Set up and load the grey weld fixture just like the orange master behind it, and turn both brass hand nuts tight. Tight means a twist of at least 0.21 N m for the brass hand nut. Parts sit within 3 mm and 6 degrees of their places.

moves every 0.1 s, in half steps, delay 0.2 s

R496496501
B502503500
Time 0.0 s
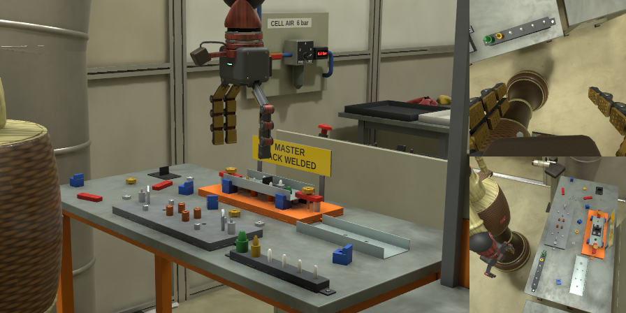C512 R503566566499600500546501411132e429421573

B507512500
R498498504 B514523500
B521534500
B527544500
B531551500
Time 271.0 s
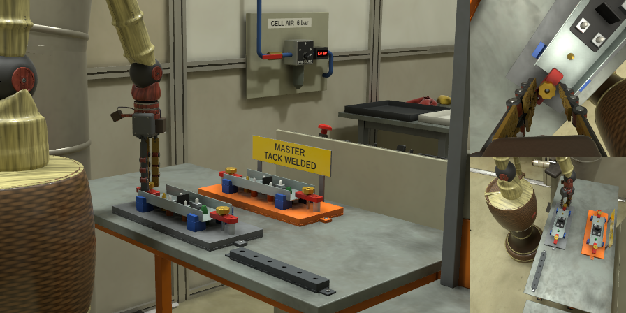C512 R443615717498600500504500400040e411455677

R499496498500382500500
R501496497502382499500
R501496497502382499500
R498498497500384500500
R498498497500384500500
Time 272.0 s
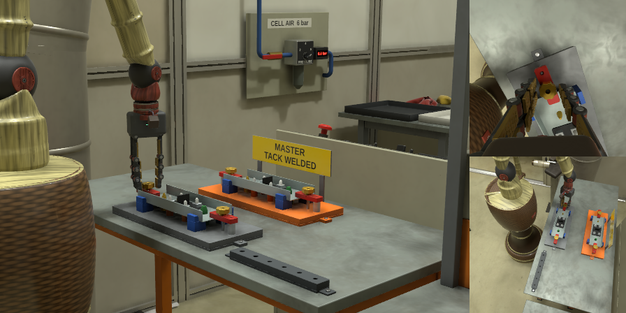C512 R443615718500600498583501555040e411455677

R499496498500384500500
R499496498500384500500
R499496498501382502500
R498496497501382502500
R501498497502408499500
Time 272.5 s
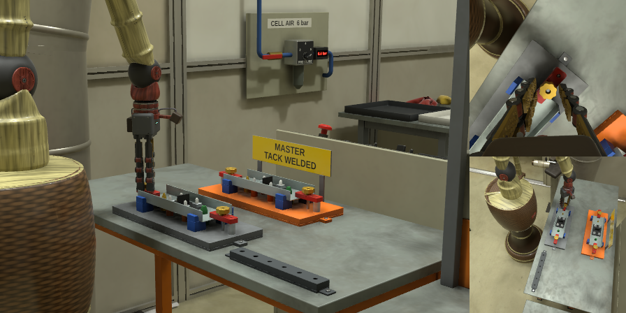C512 R442615718501600499493501600040e411454677

R501498497502452499500
R499496498
hold
hold
R498498497500502500480
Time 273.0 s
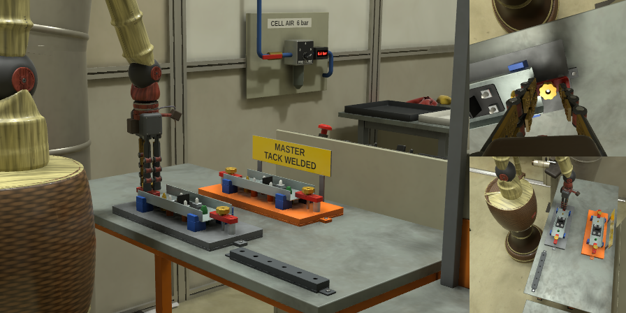C512 R442615718501600500452500588040e411454677

hold
hold
R501496497
hold
hold
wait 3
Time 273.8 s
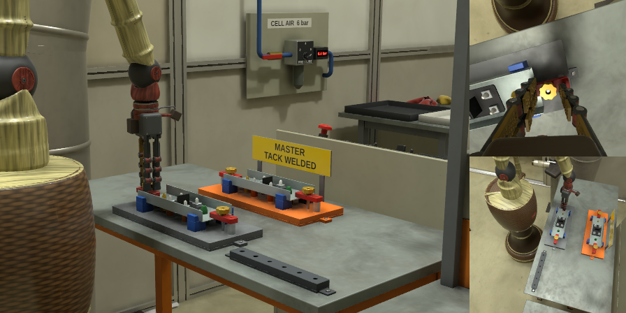C512 R442615718501600500453500588036e411454677

hold
hold
hold
R501496497500524500500
R501496497500570500500
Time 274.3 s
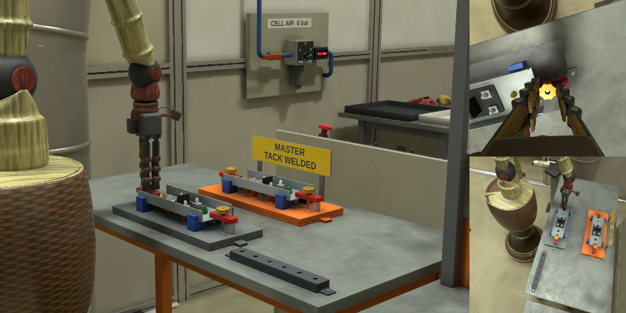C512 R442615718501600500453500588029e411454677

R501498497500604500500
R501498497500616500500
R501498497500618500500
R499498498500620500500
R499498498500620500500
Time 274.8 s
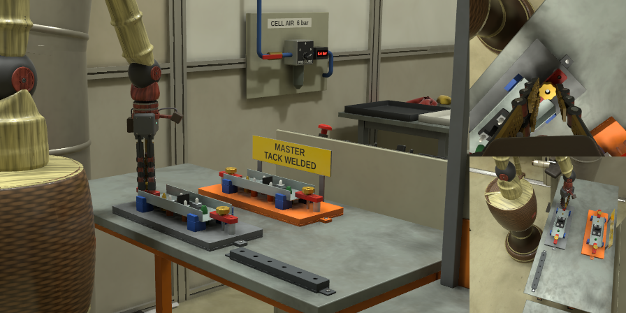C512 R442615718501600499524500597029e411454677

R499498498500618500500
R499496496500618500500
R499498496500618500500
R498498497500618500500
R498498497500618500500
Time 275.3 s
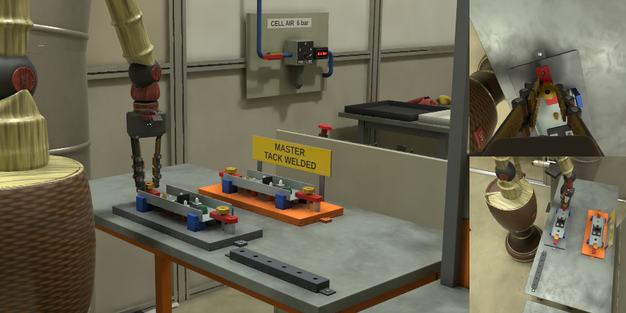C512 R443615718500600499597500526029e411454677

R498498497500618500500
R498498497500618500500
R498498497500618500500
R498498497500618500500
R498498497500618500500
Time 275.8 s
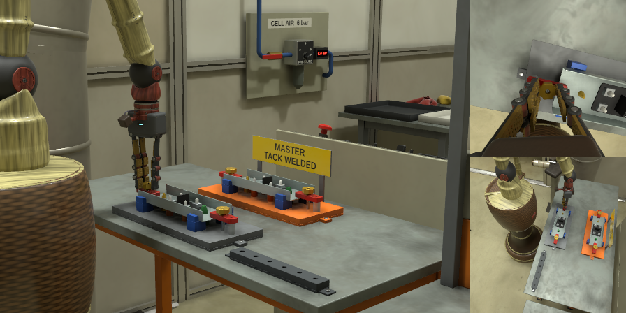C512 R443615718499600500570500428029e411455678

R498498497500618500500
R498496497500618500500
R499496498500618500500
R497498499500618500500
R499498498500618500500
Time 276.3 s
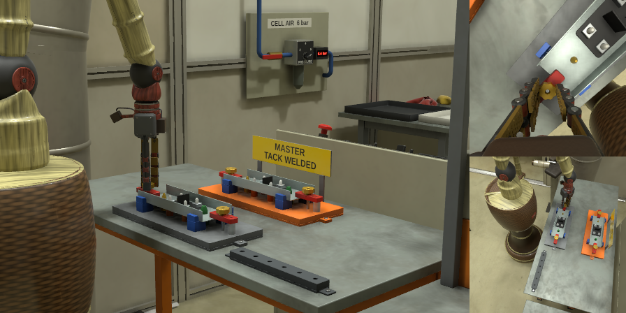C512 R443616718499600501472500404029e411455677

R499498498500618500500
R499498498500618500500
R499498498500618500500
R499496498500618500500
R499496498500592500500
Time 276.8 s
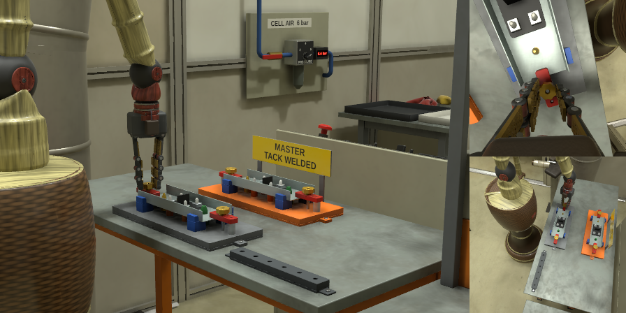C512 R442616718500600501403500478029e411455677

R499496498500546500500
hold
hold
R499496498500500500515
R499496498500500500511
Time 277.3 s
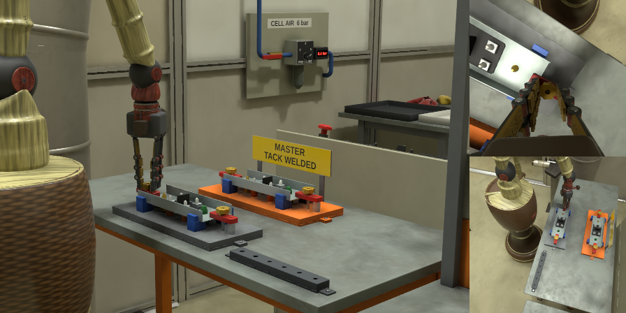C512 R442616718501600501404500529029e411454677

hold
hold
hold
hold
R499498496500494500500
R499498496500454500500
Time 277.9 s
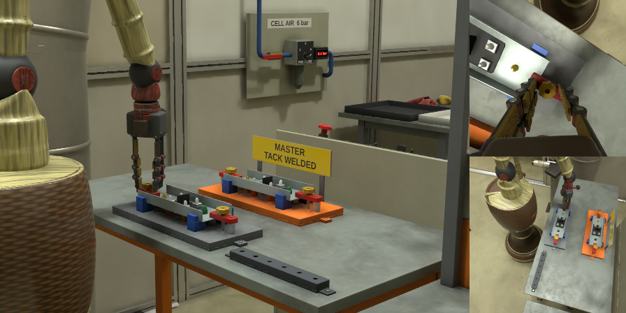C512 R442615718501600501404500529040e411454677

R501498497500410500500
R499496498501386502500
R499496498501382502500
R499498498502382499500
R501498497502382499500
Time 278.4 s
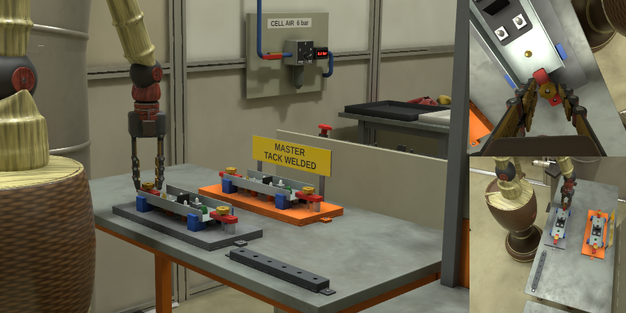C512 R442615718499600501410500457040e411455677

R498496497500382500500
R501496497500384500500
R499496498500384500500
R499496498500382500500
R499496498500382500500
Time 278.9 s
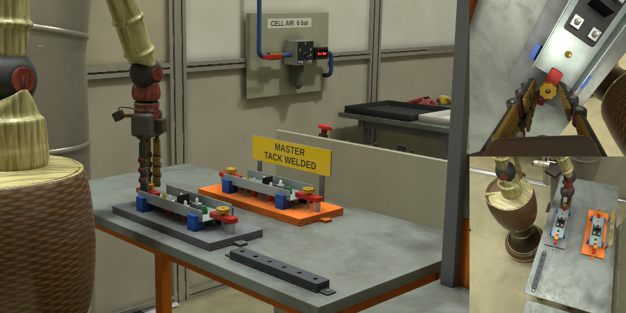C512 R443616718499600501493500400040e411455677

R501498497500382500500
R499498496500382500500
R499498496500384500500
R498496497500384500500
R499496498500382500500
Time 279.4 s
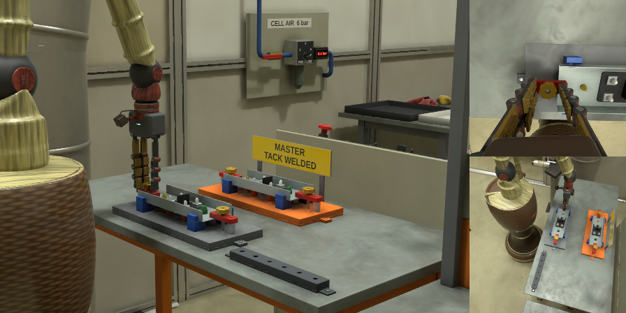C512 R443616718499600499583500445040e411455678

R499496498500382500500
R499498498500382500500
R499498498500382500500
R501498497500382500500
R499496496500384500500
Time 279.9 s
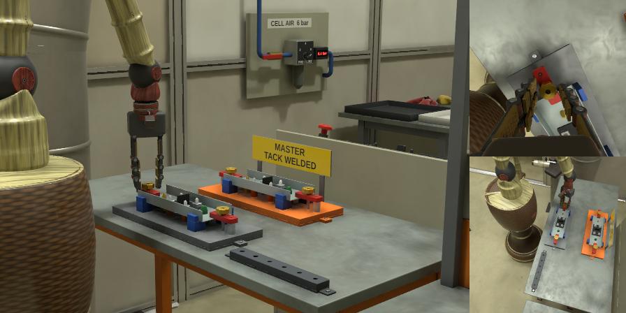C512 R443616718500600498589501546040e411455678

R498496497501384502500
R499496498501382502500
R499498498502382499500
R499498498502382499500
R498498497500390500500
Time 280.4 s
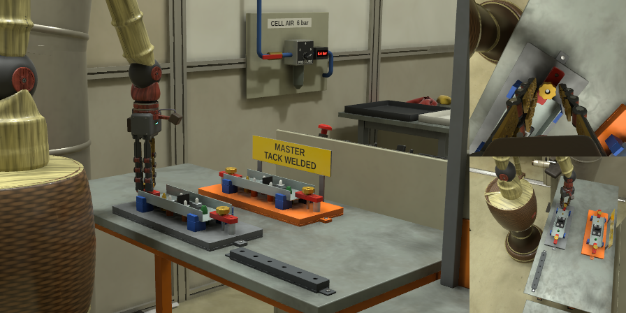C512 R442616718501600499504501600040e411454678

R501496497500430500500
hold
R501496497500496500500
hold
R499496498500500500460
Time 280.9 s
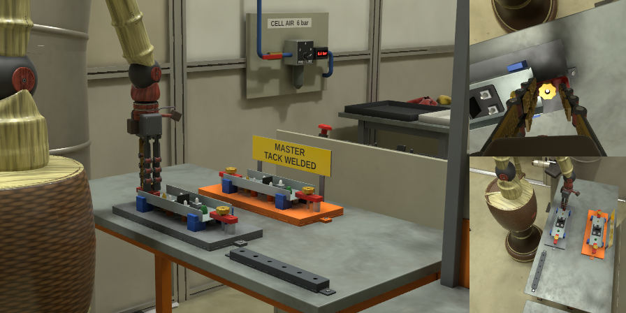C512 R442616718501600500453501588040e411454678

hold
hold
hold
hold
hold
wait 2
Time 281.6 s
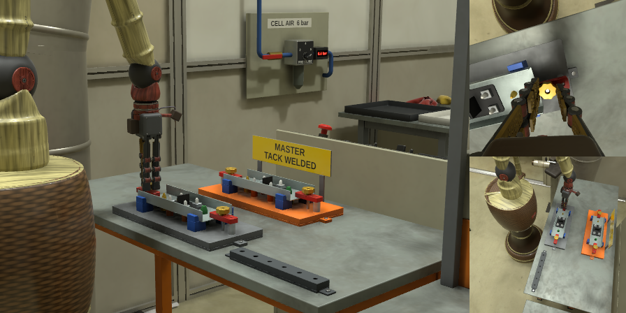C512 R442616718501600500453501588029e411454678

R499498498502508499500
R501498497502546499500
R499498496500588500500
R499498496500610500500
R499498496500616500500
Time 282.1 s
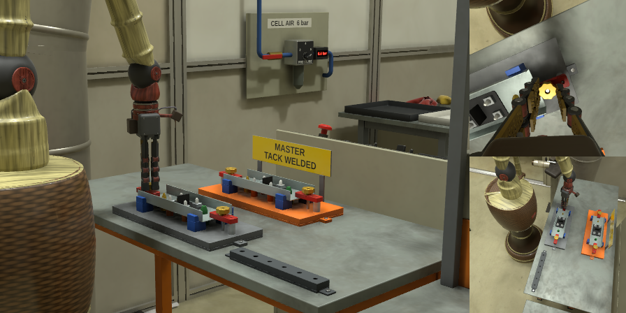C512 R442616718501600499483501599029e411454678

R499498496500616500500
R499498496500616500500
R499498496500616500500
R499498496500616500500
R499498496500616500500
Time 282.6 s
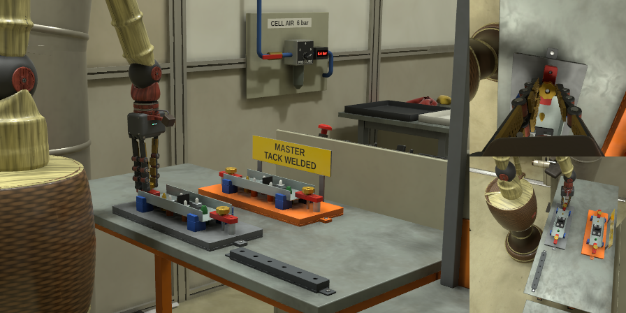C512 R443616718500600499576501565029e411455678

R498498494500616500500
R497498495500616500500
R497498495500614500500
R497498495500614500500
R498498497500616500500
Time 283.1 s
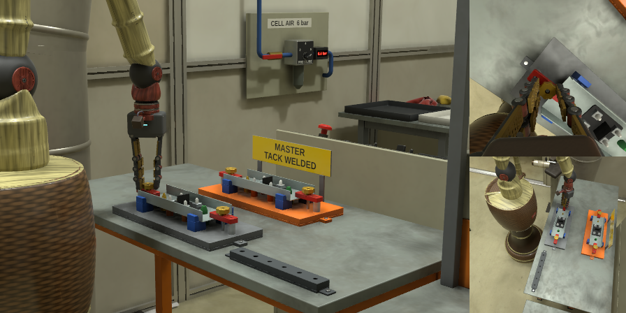C512 R443616718499600499595501467029e411455678

R498498497500616500500
R498498497500616500500
R498498497500616500500
R498498497498616501500
R499498498498616501500
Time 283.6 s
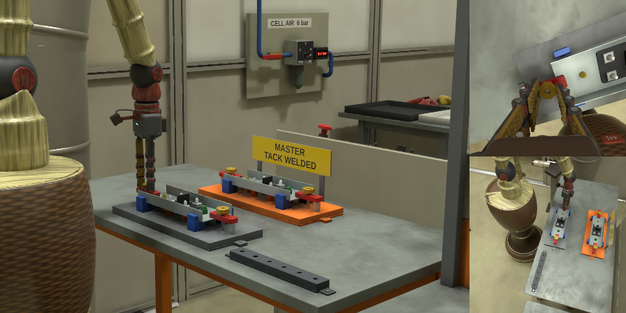C512 R443616718499600501520501402029e411455677

R499498498500614500500
R499498498500606500500
R499498498500596500500
R499498498500586500500
R499498498500578500500
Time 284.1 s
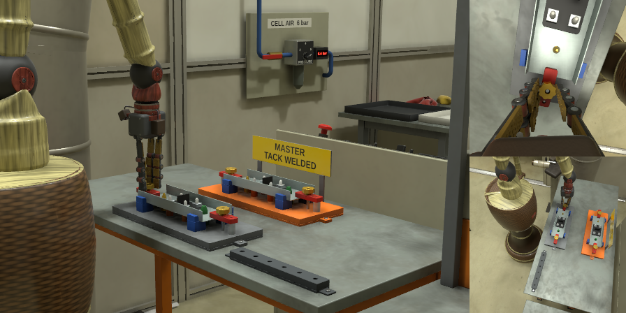C512 R442616718499600501430501428029e411455677

R499498498500570500500
R499498496500562500500
R499496496500552500500
R501496497500542500500
R499496498500526500500
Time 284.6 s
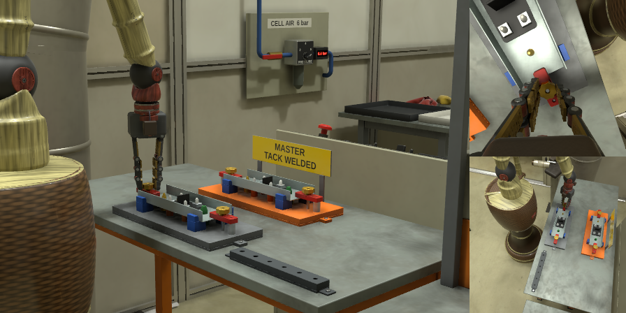C512 R442616718500600501402500479029e411454678

hold
hold
R499494498500500500514
R499494498500500500511
hold
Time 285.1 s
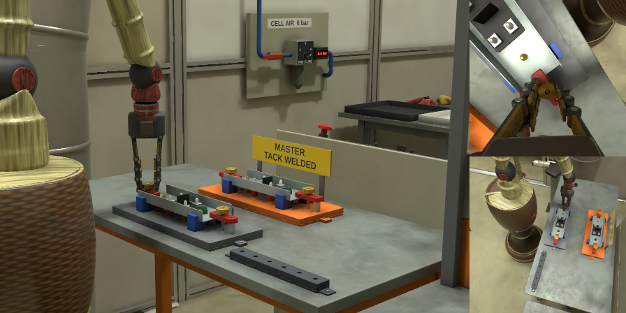C512 R442616718500600501401501490028e411454678

hold
hold
hold
R501494497
R501474497
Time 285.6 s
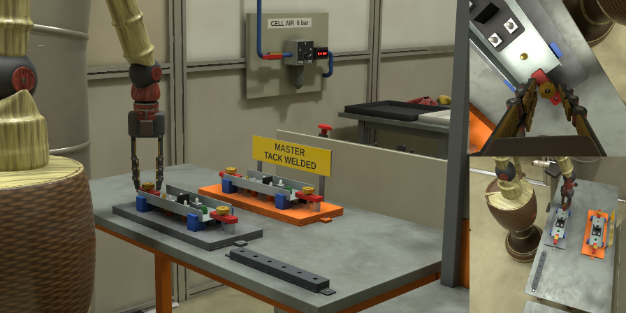C512 R442616718500600501401501490040e411454678

R499448496
R498418497
R498400497
R499394498
R501402497
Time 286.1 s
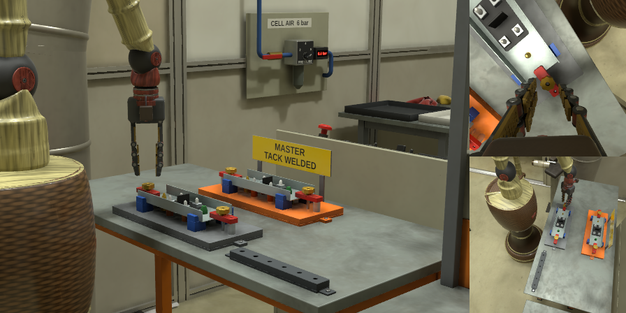C512 R442601718501600502401501490040e404447668

R502422499
R502442499
R499468498
hold
hold
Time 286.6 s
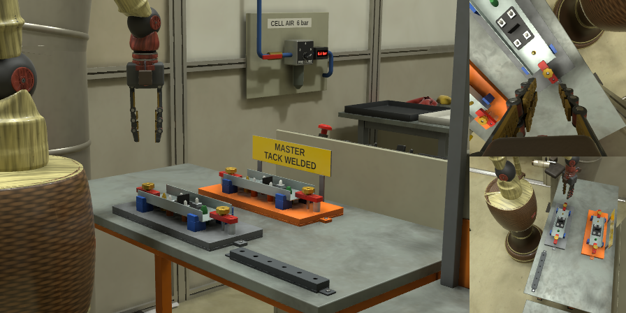C512 R443583718501600502401501490040e396440659

hold
hold
hold
hold
hold
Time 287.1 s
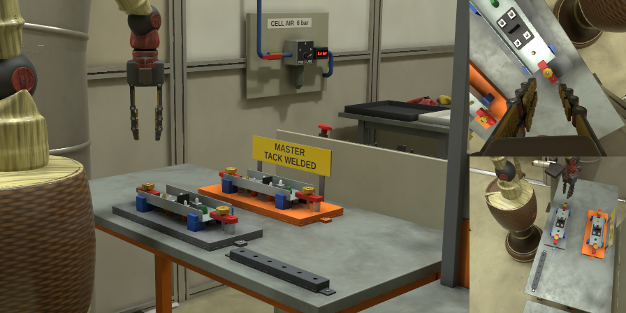C512 R442583718500600501401500490040e396440659

hold
hold
hold
hold
hold
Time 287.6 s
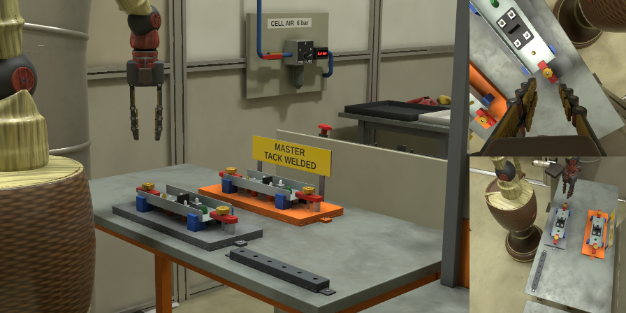C512 R442583718500600501401500490040e396440659

done
